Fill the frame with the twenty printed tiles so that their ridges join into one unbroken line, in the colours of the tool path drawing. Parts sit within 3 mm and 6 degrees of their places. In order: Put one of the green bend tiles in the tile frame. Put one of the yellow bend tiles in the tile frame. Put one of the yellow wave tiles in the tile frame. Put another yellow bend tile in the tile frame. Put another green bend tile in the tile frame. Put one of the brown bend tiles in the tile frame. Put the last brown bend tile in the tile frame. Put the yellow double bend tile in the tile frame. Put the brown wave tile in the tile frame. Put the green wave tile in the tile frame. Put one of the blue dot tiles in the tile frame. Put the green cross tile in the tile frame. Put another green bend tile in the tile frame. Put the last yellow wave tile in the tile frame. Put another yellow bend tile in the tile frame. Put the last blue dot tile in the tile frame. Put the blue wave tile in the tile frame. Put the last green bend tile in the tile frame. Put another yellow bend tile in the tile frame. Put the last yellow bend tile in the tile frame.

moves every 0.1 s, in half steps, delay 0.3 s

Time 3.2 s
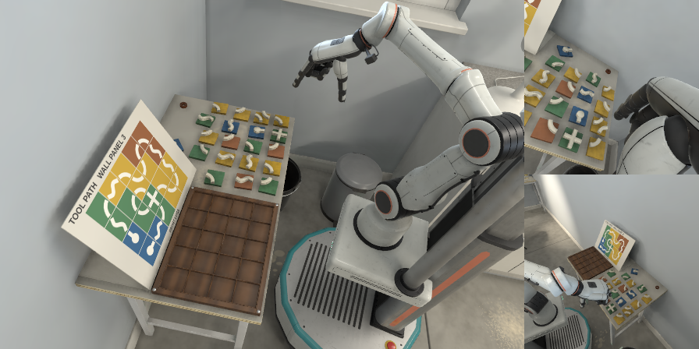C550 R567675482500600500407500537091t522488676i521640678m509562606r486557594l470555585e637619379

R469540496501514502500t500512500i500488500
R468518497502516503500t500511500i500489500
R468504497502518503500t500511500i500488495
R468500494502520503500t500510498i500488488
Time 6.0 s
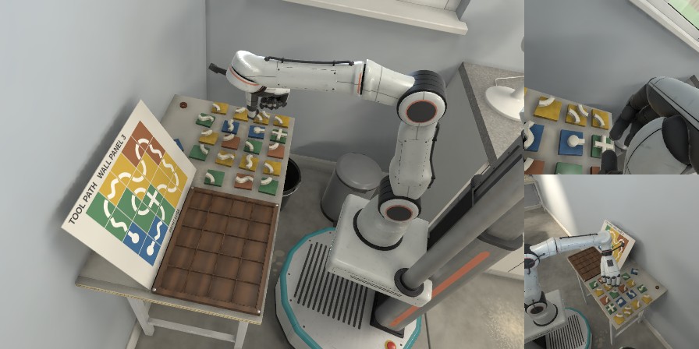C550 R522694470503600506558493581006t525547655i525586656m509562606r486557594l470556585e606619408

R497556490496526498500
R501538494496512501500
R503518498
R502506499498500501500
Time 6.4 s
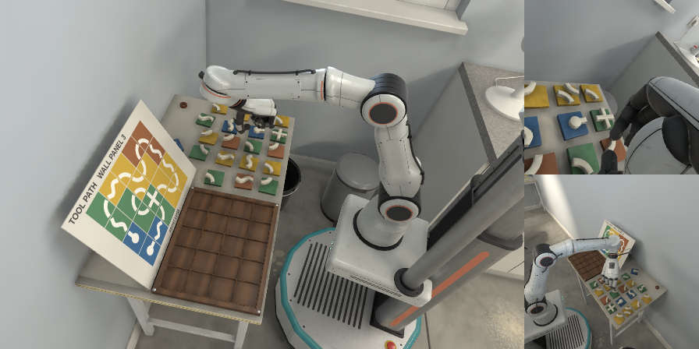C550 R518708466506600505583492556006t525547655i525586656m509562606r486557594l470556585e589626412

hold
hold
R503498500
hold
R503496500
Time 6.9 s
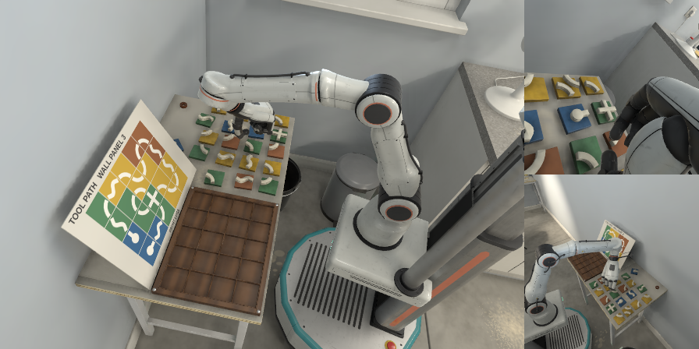C550 R518712465506600504584493553006t525547655i525586656m509562606r486557594l470556585e586627414

R506496501
hold
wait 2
R502502499
R502516499e498518501
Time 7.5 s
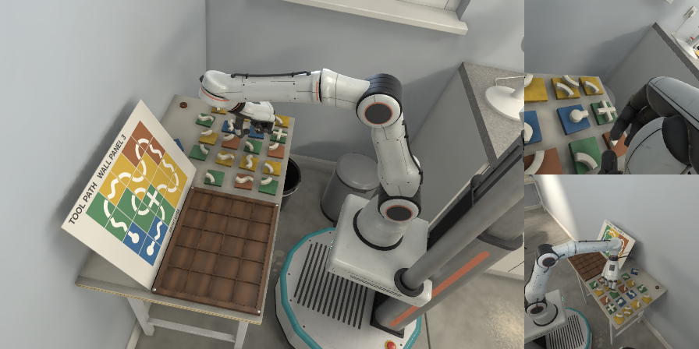C550 R518712465506600504584493554006t525547655i525586656m509562606r486557594l470556585e587627413

R503534500e500536500
R503544500e500546500
R501542502e500544500
R500534500e500542500
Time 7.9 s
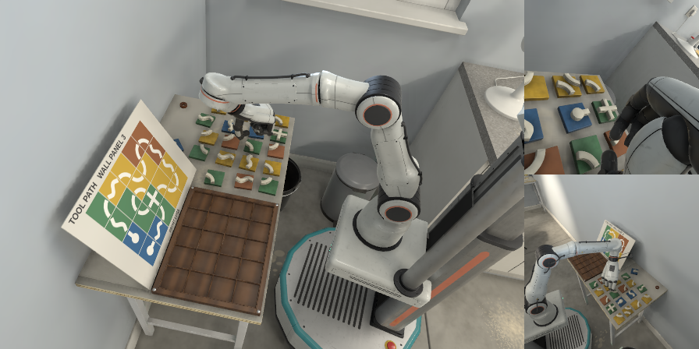C550 R518715465506600504584493554006t525547655i525586656m509562606r486557594l470556585e586628413

R503522500e500528500
hold
R503498500
hold
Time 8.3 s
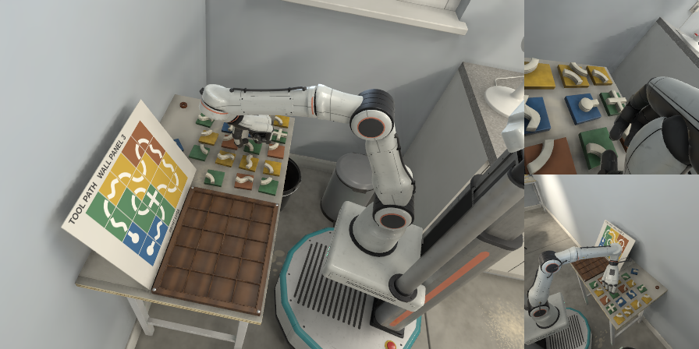C550 R518724465506600504584493554006t525547655i525586656m509562606r486557594l470556585e586638414

hold
Rt500498500i500502500
R503504500
R504508502
R505510504i499501500
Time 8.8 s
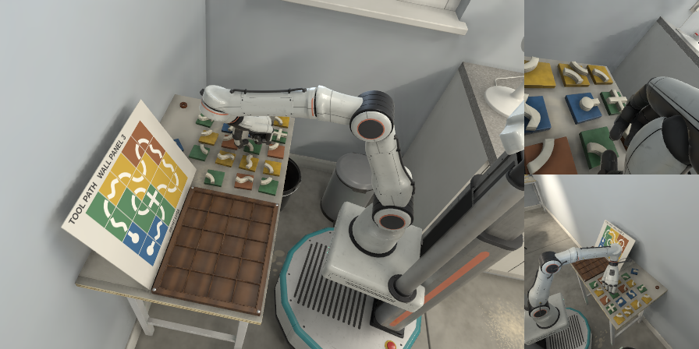C550 R518724465506600504584493554006t525547655i525587656m509562606r486557594l470556585e587639414

R504508505
R502508503
R504508502
R504510502
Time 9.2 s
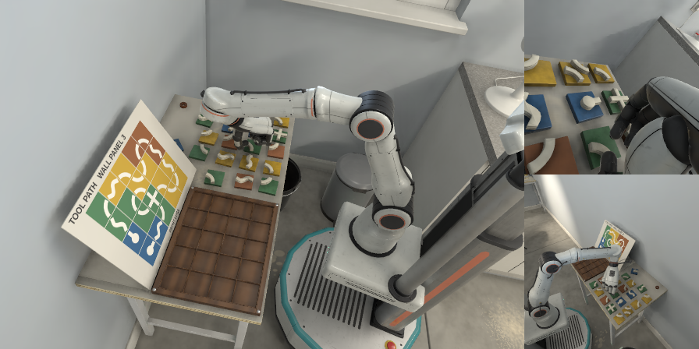C550 R518726466506600504584493554009t524545655i525589656m509562606r486557594l470556585e586639414

R503510500
R503510500
R503508500
R503508500
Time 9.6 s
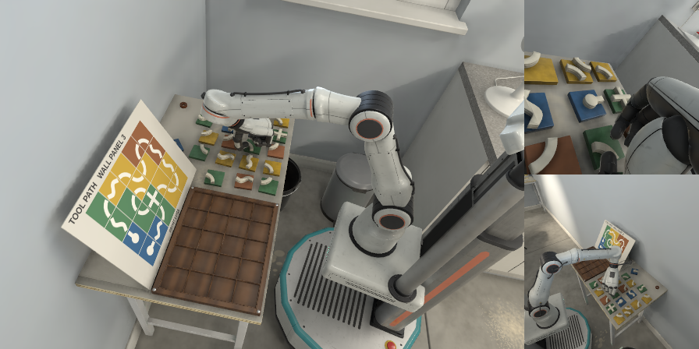C550 R519728466506600504584493554009t524545655i525589656m509562606r486557594l470556585e586640414

R502510499
R500510500
R500510500
R503498500
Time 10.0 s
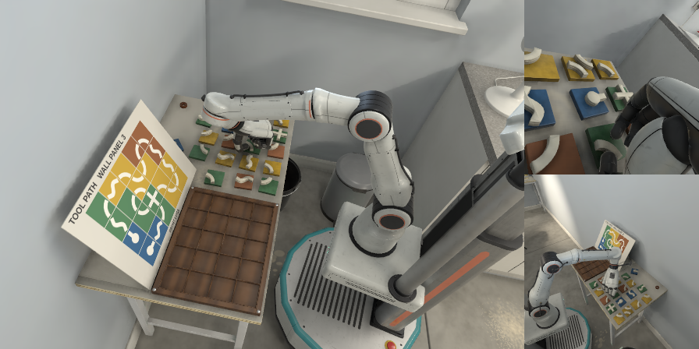C550 R519731466506600504584493554009t524545655i525589656m509562606r486557594l470556585e586640414

hold
hold
hold
hold
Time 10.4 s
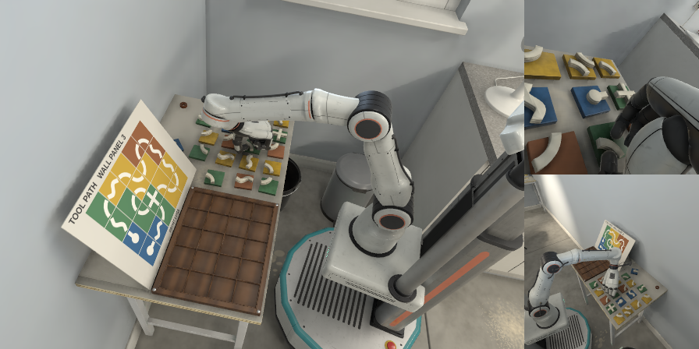C550 R519731466505600504584493554009t524545654i525589656m509562606r486557594l470556585e585640414

hold
Rt500503500i500498500
Rt500505500i501495500
hold
Rt500503500i501495500
Rt500502500i500495500
Rt500497500i500495500
Ri500495500
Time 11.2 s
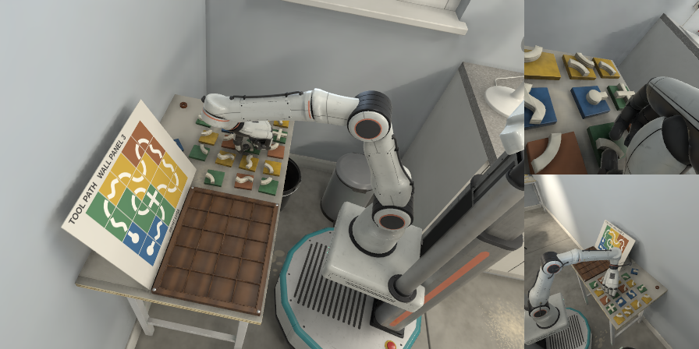C550 R519731466506600504584493554003t524549654i526585657m509562606r486557594l470556585e585640414

Rt500501499i500499499m500500499r500500499
Rt501506498i501497497m500500496r500501496l501500497
Rt501509497i501495496m500499495r500500496l501501496
Rm500500495r500500496
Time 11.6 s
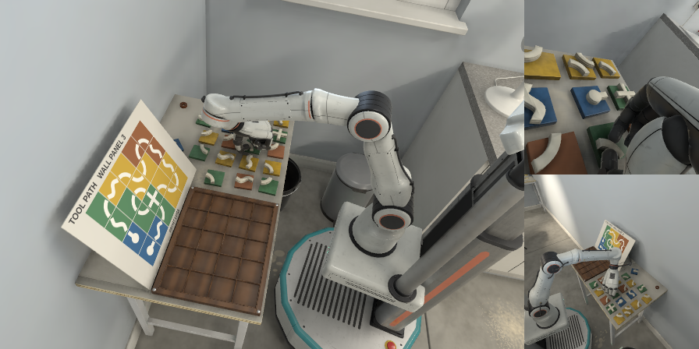C550 R519731466506600504584493554002t524548655i526580657m509562605r486557594l470556585e585640414

Ri501494498m500500495r500500496l501501496
Rm500500496r500500496
Rm500500496r500501496l501501497
Rt501507498i501493497m500500496r500501496l500501497
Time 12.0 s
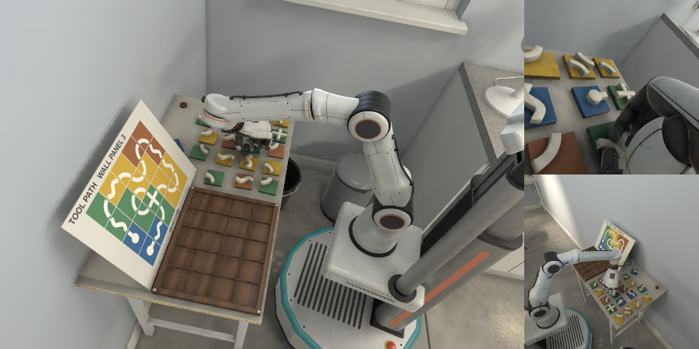C550 R519732466506600504584493554000t525551654i526580656m509561601r486557590l470556581e585640414

hold
Rm500500496r499501496l500501497
hold
R503490500m500501497r499501497l500501497
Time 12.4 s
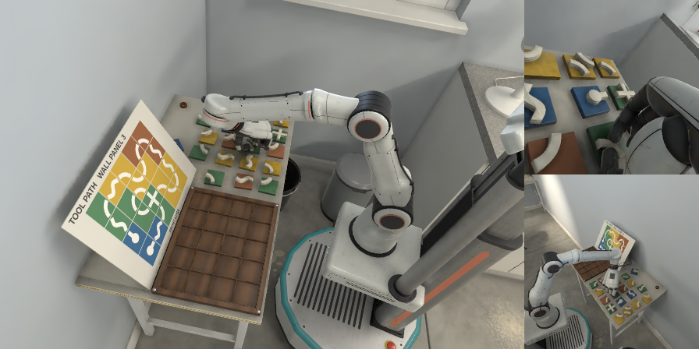C550 R519732466506600504584493554000t525551654i526580656m509562595r486558585l470558577e585640414

R503478500
R502462499m500502498r500502498
R499454496500496500500
R496454485500488500500
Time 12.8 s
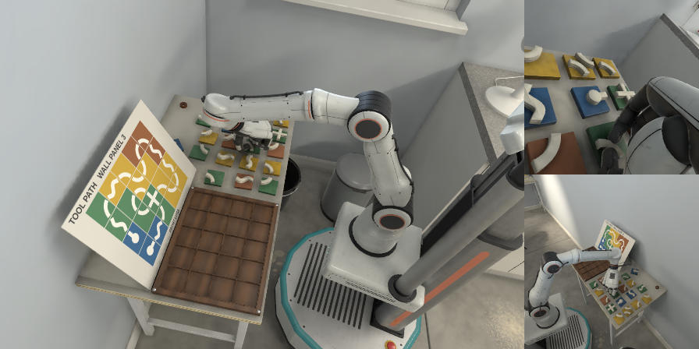C550 R519731466506600504584493554000t525551655i526579656m509562591r486559581l469559574e586640414

R491460469500478500500
R484474449500464500500
R478488436500452500500
R475494426500444500500
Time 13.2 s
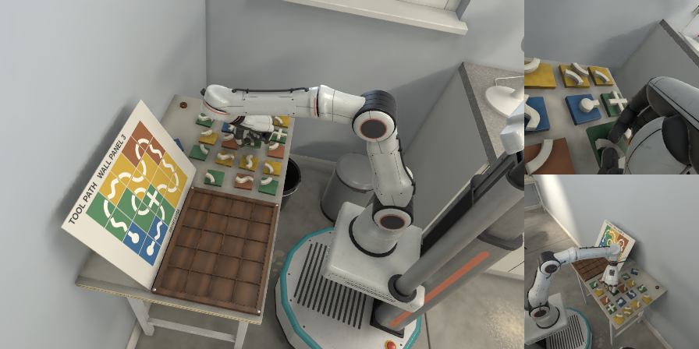C550 R518722465505600504582494557000t525551655i526580656m509564589r486560580l469559573e588638413

R476494423501442502500
R476496423501442502500
R474496421498442501500
R474498421498440501500
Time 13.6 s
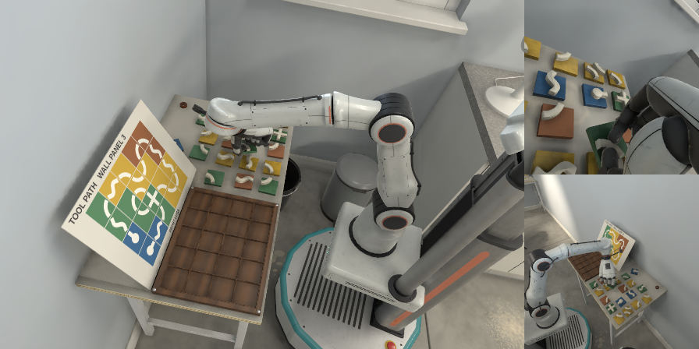C550 R513719452504600505558493581000t525551655i526580656m509564589r486560580l469559573e596634406

R475498426498440501500
R474498424497442502500
R474496424497442502500
R474496424497440502500
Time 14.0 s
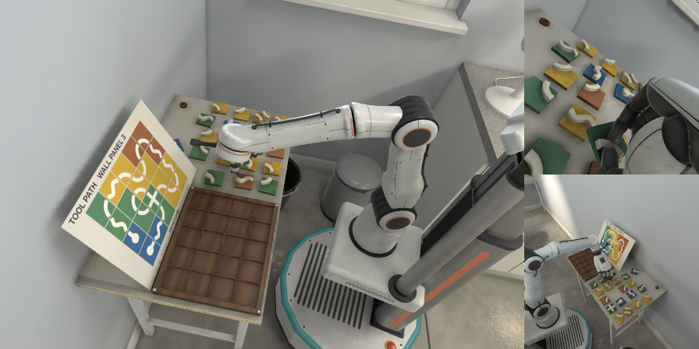C550 R507719435502600507516492598000t525551655i526579656m509564589r486560580l469559573e605631401

R473496422497440502500
R473498422497440502500
R473498422497442502500
R472498421497440502500
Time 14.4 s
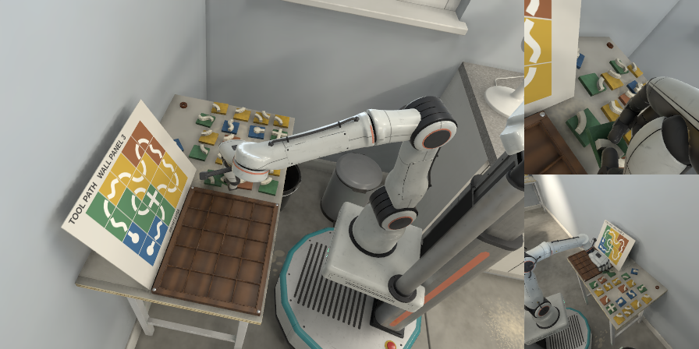C550 R500718418499600507472493596000t525551655i526579656m509564589r486560580l469559573e614629399

R470498422497440502500
R471496424497442502500
R473496422495442504500
R473496420495440504500
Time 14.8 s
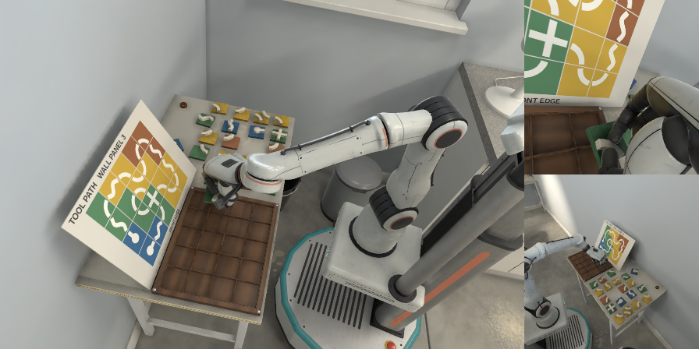C550 R493719400497600506432494573000t525551655i526579656m509564589r486560580l469559573e618628399

R473496422497440502500
R473494425497442502500
R471496426494444502500
R472498431494448502500
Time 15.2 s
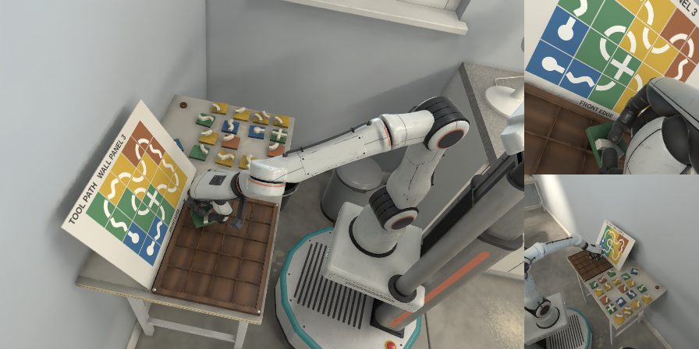C550 R487719383495600504407494536000t525551655i526579656m509564589r486560580l469559573e619628399

R473500435494450502500
R475502436494450502500
R475506436496450501500t501507496i501494497r500501499
R475510438496452501500
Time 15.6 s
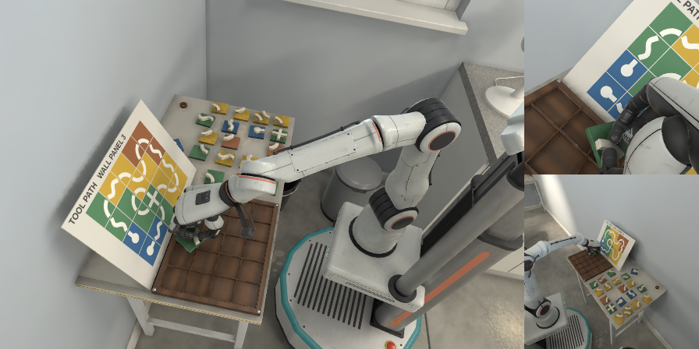C550 R480719366495600502400495494000t525551655i526579656m509564589r486560580l469559573e613629398

R478510446494458502500
R484510457494468502500
R492508476496482501500
R497504492496492501500
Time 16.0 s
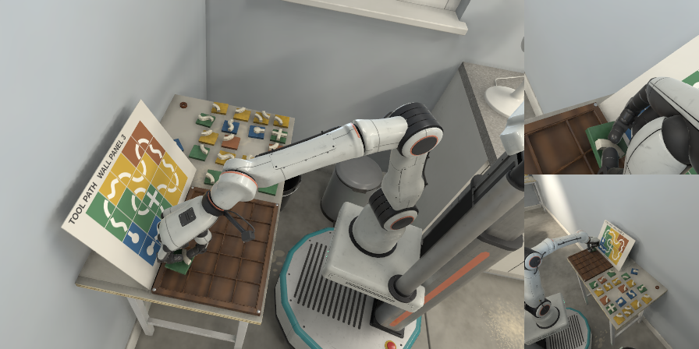C550 R474720351495600500409495458000t525551654i526580656m509564589r486561579l469559572e603632395

hold
R501498502497500500500
hold
hold
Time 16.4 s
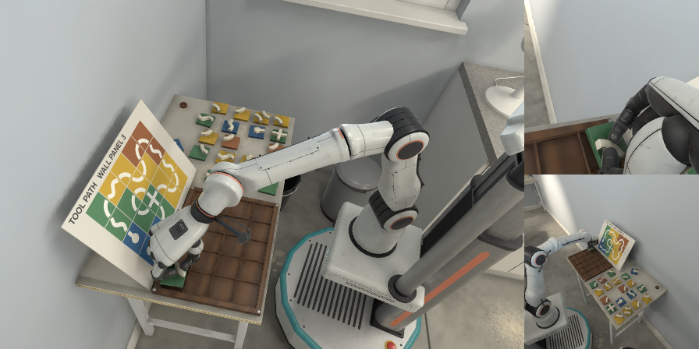C550 R472723345494600497418494443000t525551654i526580656m509564589r486561579l469559572e597634394

R501504502496506498500
R502510503495510496500
R504514502498508497500
R504514502
